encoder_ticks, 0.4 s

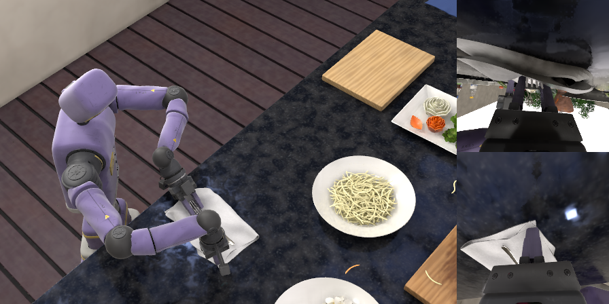R joints 101 64 -97 84 -90 85 85, 404 -322 15, 5 -3 -100, -91 -42 -4, 0. L joints 91 7 -96 111 44 -63 -113, 341 -148 24, 45 -52 -72, 75 66 0, 23. Torso joints 335. Camera 503 -1168 1440, -3 66 -75, 100 -3 -6
3192,2773,945,3001,1020,3018,3017,0,3086,2130,955,3309,2547,1330,760,23,335

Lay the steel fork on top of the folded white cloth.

3190,2773,945,3001,1019,3016,3017,0,3087,2131,955,3304,2552,1337,752,0,335
